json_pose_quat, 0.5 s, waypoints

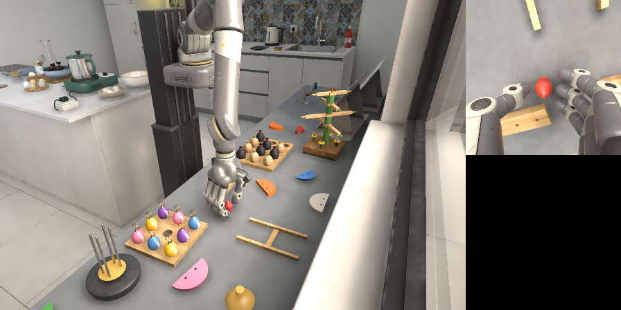R 413 -367 832, 0 0 -100, -29 -96 0, 41, tips 0 -33 176, 30 31 178, 0 31 178, -30 31 178. Base. Camera 840 -1044 1451, -45 76 -48, 87 49 -3
{"arm": {"position": [0.413, -0.367, 0.832], "rotation": [0.001, -0.989, 0.149, 0.001], "gripper": 0.041, "thumb": [0.000, -0.033, 0.176], "index": [0.030, 0.031, 0.178], "middle": [0.000, 0.031, 0.178], "ring": [-0.030, 0.031, 0.178]}, "base": [0.000, 0.000, 0.000]}

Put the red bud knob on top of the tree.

{"arm": {"position": [0.413, -0.367, 0.827], "rotation": [0.001, -0.989, 0.150, 0.000], "gripper": 0.032, "thumb": [0.000, -0.025, 0.176], "index": [0.030, 0.023, 0.178], "middle": [0.000, 0.023, 0.178], "ring": [-0.030, 0.023, 0.178]}}
